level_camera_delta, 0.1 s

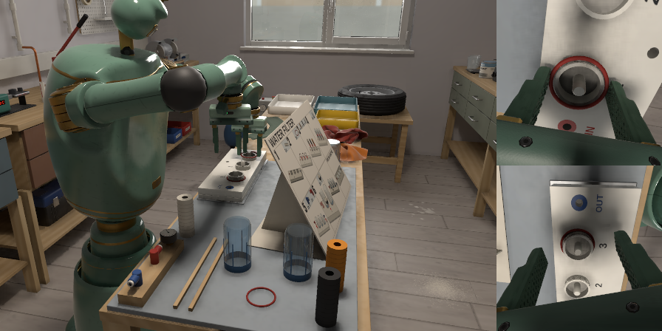R -49 375 1111, 0 100 0, -100 0 -2, 68. L 3 461 1327, 0 100 0, -97 0 24, 57. Base. Camera 539, 0 36 93, 100 0 0

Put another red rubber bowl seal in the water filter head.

R500500500500500500499 L500507501500500500494 B500500500
